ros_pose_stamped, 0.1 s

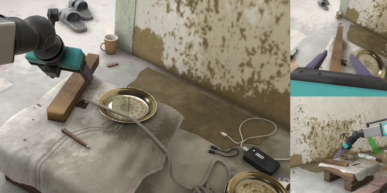R 259 -769 254, 30 -56 -77, -88 -47 0, 96. Camera -399 -211 800, 48 -66 -58, -78 -63 8
pose: {position: {x: 0.2588, y: -0.7689, z: 0.2543}, orientation: {x: 0.805, y: -0.487, z: 0.290, w: 0.174}}
gripper: {position: 0.0960}

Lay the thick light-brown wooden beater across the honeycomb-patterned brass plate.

pose: {position: {x: 0.2728, y: -0.7880, z: 0.2251}, orientation: {x: 0.806, y: -0.485, z: 0.290, w: 0.178}}
gripper: {position: 0.0900}
